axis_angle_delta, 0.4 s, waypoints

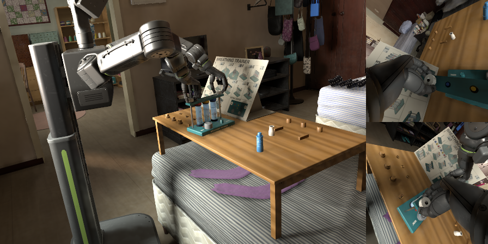R 444 -98 375, 0 0 -100, 73 69 0, 23, tips 13 18 105, 18 53 106, 3 55 105, -11 52 102, -23 59 92. L 603 -43 375, 0 0 -100, -89 45 0, 23, tips 13 -19 105, 20 -55 106, 5 -55 106, -8 -34 55, -18 -33 50. Base. Camera 107 -1346 698, 22 92 -31, 96 -26 -10

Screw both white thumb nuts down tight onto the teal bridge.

right position: -0.1 0.0 0.0; rotation: 0.00 0.01 -1.00 9.5; gripper: 0.6; thumb: 0.2 2.3 -0.7; index: -0.1 -1.2 -0.4; middle: 0.0 -0.4 -0.2; ring: 0.0 -0.3 0.0; little: 0.0 -0.7 0.0
left position: -0.1 0.0 0.0; rotation: 0.01 0.01 -1.00 9.5; gripper: 0.5; thumb: 0.2 -2.3 -0.7; index: -0.1 1.0 -0.4; middle: 0.0 0.9 -0.5; ring: 0.0 0.0 -0.4; little: 0.1 -0.1 -0.3
base: 0.0 0.0 0.0
